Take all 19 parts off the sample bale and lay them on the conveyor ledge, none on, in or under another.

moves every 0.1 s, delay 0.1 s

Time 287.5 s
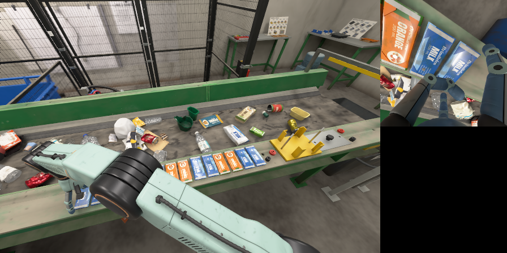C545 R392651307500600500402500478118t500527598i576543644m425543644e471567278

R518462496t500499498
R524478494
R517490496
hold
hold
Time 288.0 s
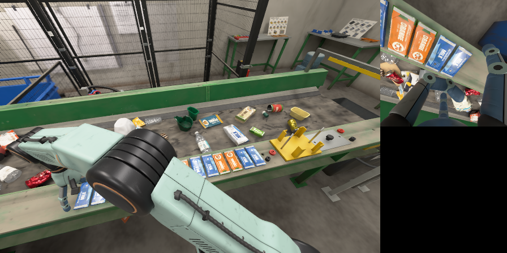C545 R399635305499600500402499478117t500526596i576543644m425543644e479551277

Rt500500501
R502499499t500492517i481490504m519489504
R510494496t500461543i479488502m521488502
R520488492t500420548i494497501m506497501
R532481488t500416532i510506499m489506499
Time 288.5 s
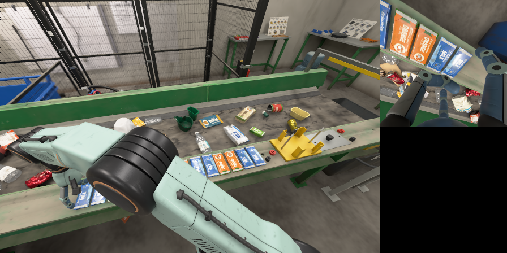C545 R402634304500600500402500478086t500514618i561535648m440535648e481549276

R541476485t500437508
R545474483t500465497
R545474482i502501500
R544474483
R542475484
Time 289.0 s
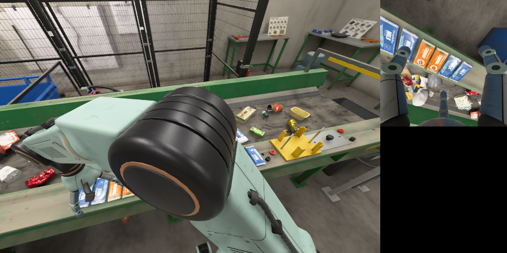C545 R420623297499600500402499478142t500422648i571541646m429541646e500528270

R535480486
R527484489
R513492495
hold
R500501500
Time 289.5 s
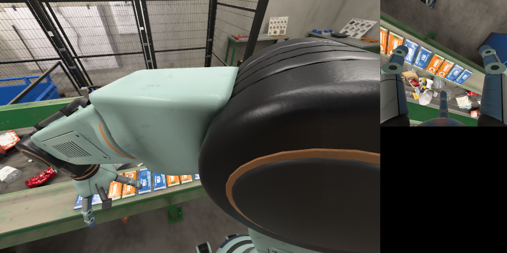C545 R439612290499600500402499478142t500418647i571541647m429541646e516518265

hold
hold
hold
hold
hold
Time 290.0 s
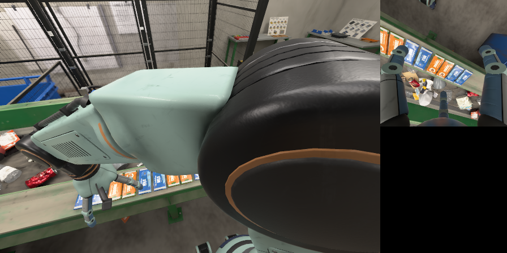C545 R439613289500600500402500478142t500418647i571541647m429541646e516518265

hold
hold
hold
hold
